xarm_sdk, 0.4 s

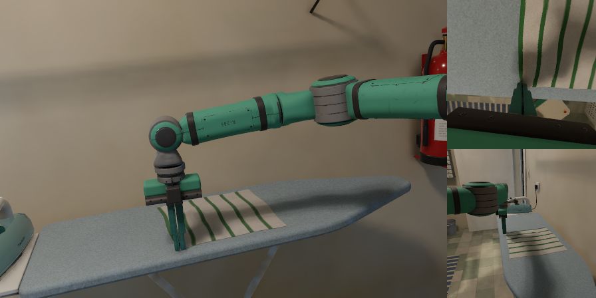R 41 721 893, -1 0 -100, 64 -77 -1, 2. Camera -664 150 1354, 83 50 -25, 49 -87 -9
arm.set_servo_cartesian([40.9, 721.2, 893.1, -179.6, 0.3, 40.0])
arm.set_gripper_position(13)

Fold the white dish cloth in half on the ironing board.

arm.set_servo_cartesian([69.5, 693.4, 925.7, -179.8, 0.1, 40.6])
